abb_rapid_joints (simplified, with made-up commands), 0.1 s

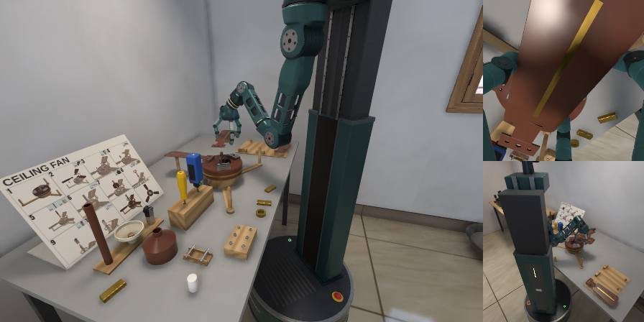R joints 76 9 127 27 -97 154, 225 -338 907, 7 -4 -100, -79 60 -8, 101, tips 0 -57 153, 52 30 153, -52 30 154. Torso joints 665. Base. Camera 557 651 1249, -34 -85 -41, -92 38 -3
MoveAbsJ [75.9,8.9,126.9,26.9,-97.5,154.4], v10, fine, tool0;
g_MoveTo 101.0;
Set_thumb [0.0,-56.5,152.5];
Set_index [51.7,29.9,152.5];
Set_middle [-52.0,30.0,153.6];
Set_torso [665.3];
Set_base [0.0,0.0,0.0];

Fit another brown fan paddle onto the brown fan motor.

MoveAbsJ [82.2,2.4,132.7,21.7,-94.7,158.2], v300, fine, tool0;
g_MoveTo 86.0;
Set_thumb [0.0,-44.5,152.1];
Set_index [46.6,27.1,152.5];
Set_middle [-47.8,27.9,154.0];
